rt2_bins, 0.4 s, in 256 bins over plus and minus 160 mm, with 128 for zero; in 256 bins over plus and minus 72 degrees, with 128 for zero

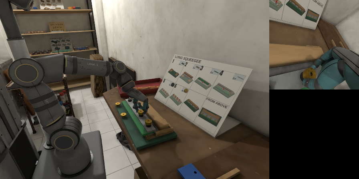R 375 19 926, 0 -1 -100, 65 -76 0, 12, tips 13 21 104, 14 54 105, 5 37 56. Base. Camera 204 -505 1280, 25 88 -40, 96 -29 -5

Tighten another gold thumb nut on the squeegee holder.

0 138 115 128 128 128 130 251 129 139 123 129 122 125 128 128 127 128 128 128
